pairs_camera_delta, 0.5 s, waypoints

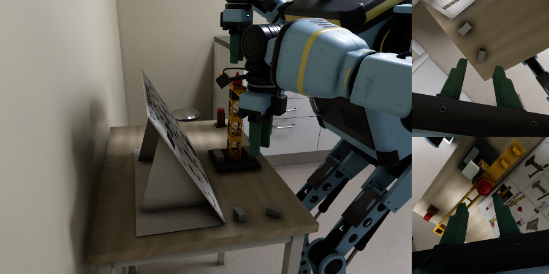R 84 -214 851, 0 92 40, -39 36 -84, 36. L 114 18 668, 1 92 39, 57 -33 75, 38. Base. Camera 456, 1 -92 -40

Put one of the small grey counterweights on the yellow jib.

R: position x=-22 y=-86 z=+100 rotation rx=-0.1 ry=+0.0 rz=+0.0 | L: position x=-38 y=+112 z=+24 rotation rx=+0.1 ry=+32.6 rz=+14.5 | base forward=+0 left=+0 turn_left=+0.0
